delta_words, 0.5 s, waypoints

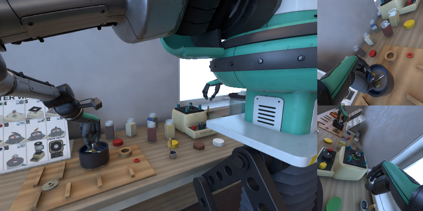R 305 193 942, -26 96 2, -96 -26 6, 10, tips 15 35 124, 21 59 125, 4 60 125, -12 60 122, -27 62 109. L -249 262 524, 0 100 0, -16 0 -99, 17, tips 15 -24 124, 15 -70 125, 6 -43 74, -10 -40 66, -22 -39 60. Base. Camera 343, -1 24 97, 100 3 0

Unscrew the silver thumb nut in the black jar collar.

R right 0 open 1t500500500i500500500m500500500r500500500l500500500 L right 0 cw 5 close 1t500500500i500500500m500500500r500500500l500500500 B500500500
